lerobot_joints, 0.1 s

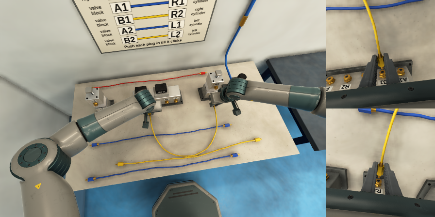R joints 84 34 -105 91 -107 66 -118, 691 -201 45, 20 0 -98, 0 100 0, 17. L joints 82 31 -101 91 71 -70 65, 690 163 50, 20 0 -98, -1 100 0, 17. Torso joints 804. Base. Camera 387 121 797, 39 -4 -92, -14 -99 -1
{"right_j1.pos": 83.9, "right_j2.pos": 34.2, "right_j3.pos": -105.3, "right_j4.pos": 90.9, "right_j5.pos": -106.8, "right_j6.pos": 65.7, "right_j7.pos": -117.8, "right_grip.pos": 13, "left_j1.pos": 81.6, "left_j2.pos": 30.9, "left_j3.pos": -100.7, "left_j4.pos": 90.6, "left_j5.pos": 71.3, "left_j6.pos": -69.8, "left_j7.pos": 65.1, "left_grip.pos": 13, "t1.pos": 804.2, "forward.pos": 0.0, "left.pos": 0.0, "turn_left.pos": 0.0}

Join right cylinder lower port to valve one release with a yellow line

{"right_j1.pos": 84.0, "right_j2.pos": 33.7, "right_j3.pos": -105.1, "right_j4.pos": 89.7, "right_j5.pos": -106.2, "right_j6.pos": 65.7, "right_j7.pos": -118.7, "right_grip.pos": 0, "left_j1.pos": 81.6, "left_j2.pos": 30.3, "left_j3.pos": -100.5, "left_j4.pos": 89.2, "left_j5.pos": 71.8, "left_j6.pos": -69.8, "left_j7.pos": 64.2, "left_grip.pos": 0, "t1.pos": 804.2, "forward.pos": 0.0, "left.pos": 0.0, "turn_left.pos": 0.0}
